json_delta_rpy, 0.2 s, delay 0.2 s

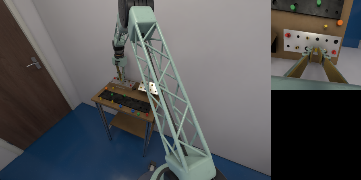R 949 -2 955, 1 0 -100, 71 71 1, 22. Base. Head -21 39. Camera 60 179 1523, 72 -28 -63, -36 -93 0

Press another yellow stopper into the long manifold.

{"arm": {"position": {"x": -3.6, "y": 7.9, "z": 13.1}}}
